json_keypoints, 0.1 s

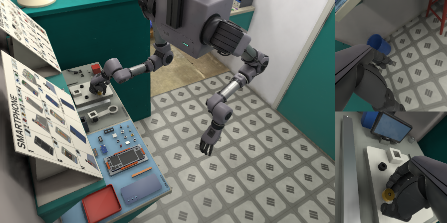R 339 -335 895, -1 0 -100, 59 -81 -1, 31, tips 15 24 124, 23 71 125, 5 69 125, -12 41 62, -27 39 56. L 82 305 826, -33 10 -94, -94 8 34, 96, tips 15 12 123, 26 -105 124, 5 -106 125, -16 -106 122, -40 -102 103. Base. Camera 794 649 1857, -50 -47 -73, -72 69 5
{"right": {"points": [340.0, -335.3, 1015.3, 323.5, -314.3, 895.5, 353.9, -355.8, 895.1], "thumb": [14.5, 23.5, 124.0], "index": [22.6, 70.6, 125.2], "middle": [5.0, 69.4, 124.9], "ring": [-11.5, 41.4, 62.0], "little": [-27.4, 38.8, 55.8]}, "left": {"points": [122.0, 293.2, 938.1, 27.7, 309.7, 845.4, 136.4, 300.9, 805.8], "thumb": [15.0, 12.0, 123.1], "index": [25.9, -105.4, 124.4], "middle": [5.0, -106.2, 125.3], "ring": [-16.1, -106.4, 121.7], "little": [-39.7, -102.0, 103.2]}, "base": [0.0, 0.0, 0.000]}

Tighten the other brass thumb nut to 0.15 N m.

{"right": {"points": [339.4, -335.9, 1016.3, 318.8, -325.3, 896.4, 359.4, -346.2, 896.3], "thumb": [14.5, 28.5, 124.0], "index": [22.6, 67.6, 125.2], "middle": [5.0, 65.4, 124.9], "ring": [-11.6, 39.9, 65.6], "little": [-27.5, 37.1, 59.6]}, "left": {"points": [122.1, 292.8, 938.1, 27.8, 309.3, 845.4, 136.5, 300.6, 805.9]}}
